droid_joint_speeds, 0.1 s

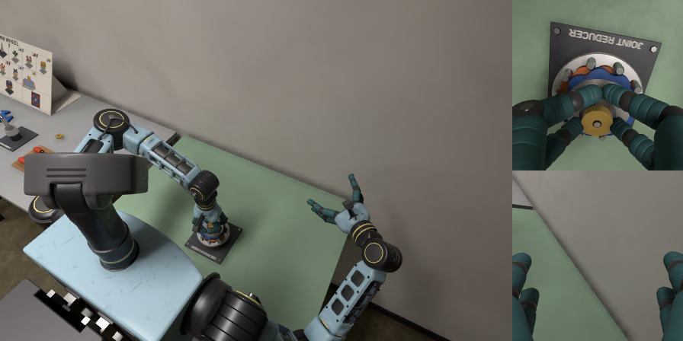R joints 11 27 26 115 87 -78 25, 519 -277 313, 66 72 -20, 72 -55 42, 112, tips 19 -66 131, 19 66 131, -19 66 131, -19 -66 131. L joints 95 28 -110 118 -95 73 -167, 357 49 95, 0 0 -100, -21 98 0, 0, tips 19 11 127, 19 -4 125, -19 -20 130, -19 19 130. Torso joints 728. Base. Camera -54 -334 997, 59 31 -75, 50 -87 3

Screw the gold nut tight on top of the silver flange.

[0.04, 0.00, -0.05, -0.06, -0.02, 0.01, -0.01, 0.00, 0.000, 0.000, 0.000, 0.000, 0.000, 0.000, 0.000, 0.000, 0.000, 0.000, 0.000, 0.000, -0.01, 0.00, 0.00, -0.06, 0.03, 0.00, -0.07, 0.62, 0.000, 0.000, 0.000, 0.000, 0.000, 0.000, 0.000, -0.022, 0.000, 0.000, 0.019, 0.000, 0.000, -0.003, -0.001, 0.00]
